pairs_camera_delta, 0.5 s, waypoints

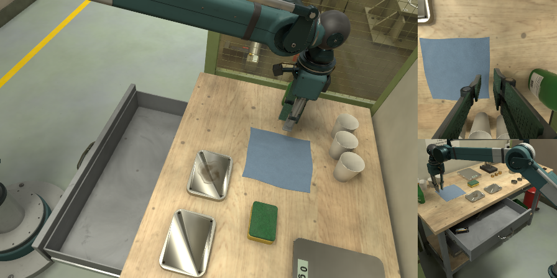R 247 -57 899, -9 62 78, 25 -74 62, 30. Camera 870, 9 -62 -78

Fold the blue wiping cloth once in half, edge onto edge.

position x=-8 y=+32 z=+42 rotation rx=+0.1 ry=-0.5 rz=-0.6
